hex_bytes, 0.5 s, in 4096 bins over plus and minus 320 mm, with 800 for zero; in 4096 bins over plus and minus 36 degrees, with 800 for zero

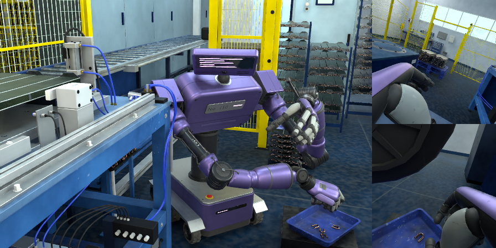R 830 1107 1979, 23 89 40, 94 -9 -34, 26, tips 29 45 196, 29 119 198, 11 76 130, -17 71 115, -37 69 104. L 447 539 1644, -75 52 -40, -38 15 91, 168, tips 26 18 216, 37 -182 218, 7 -183 219, -22 -184 213, -49 -181 180. Camera 1356, 0 29 96, 100 0 0

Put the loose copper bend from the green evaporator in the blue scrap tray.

done
